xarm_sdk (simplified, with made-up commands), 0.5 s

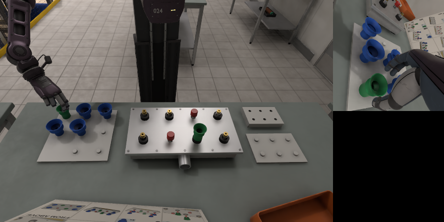R 370 -445 75, 11 -2 -99, 69 72 6, 52, tips 13 7 105, 20 72 105, 5 72 105, -8 34 55, -18 33 50. Base. Camera 914 -160 583, -65 15 -74, 19 98 3
arm.set_servo_cartesian([369.6, -445.0, 74.7, 176.4, 5.7, 135.6])
arm.set_gripper_position(544)
arm.move_thumb(12.8, 7.4, 104.7)
arm.move_index(20.4, 71.6, 105.4)
arm.move_middle(4.9, 71.5, 105.2)
arm.move_ring(-8.0, 33.8, 55.3)
arm.move_little(-17.6, 32.9, 50.1)
base.move(0.0, 0.0, 0.0)

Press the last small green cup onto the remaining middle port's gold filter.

arm.set_servo_cartesian([367.1, -442.1, 49.5, 176.4, 5.6, 135.6])
arm.set_gripper_position(545)
arm.move_thumb(12.9, 7.5, 104.7)
arm.move_index(20.4, 71.8, 105.4)
arm.move_middle(4.9, 71.7, 105.3)
arm.move_ring(-8.1, 34.0, 55.1)
arm.move_little(-17.9, 33.3, 49.5)
base.move(-0.1, -0.1, 0.0)
